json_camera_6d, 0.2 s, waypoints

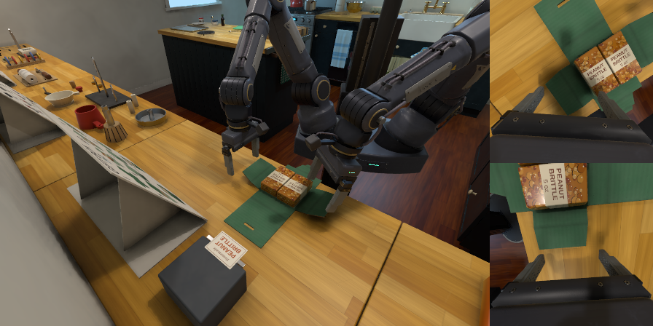R -4 -4 744, 8 81 59, -66 48 -58, 107. L 194 70 608, -20 79 58, -18 -61 77, 106. Base. Camera 1374, -3 -78 -62
{"right": {"position": [-0.004, -0.004, 0.744], "rotation": [0.749, 0.341, -0.567, -0.658, 0.481, -0.579], "gripper": 0.107}, "left": {"position": [0.194, 0.070, 0.608], "rotation": [-0.964, -0.048, -0.261, -0.177, -0.614, 0.769], "gripper": 0.106}, "base": [0.000, 0.000, 0.000]}

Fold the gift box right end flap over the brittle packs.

{"right": {"position": [-0.005, 0.007, 0.748], "rotation": [0.745, 0.303, -0.594, -0.658, 0.476, -0.583], "gripper": 0.067}, "left": {"position": [0.183, 0.067, 0.620], "rotation": [-0.790, 0.118, -0.602, -0.553, -0.563, 0.614], "gripper": 0.066}, "base": [0.000, 0.000, 0.000]}
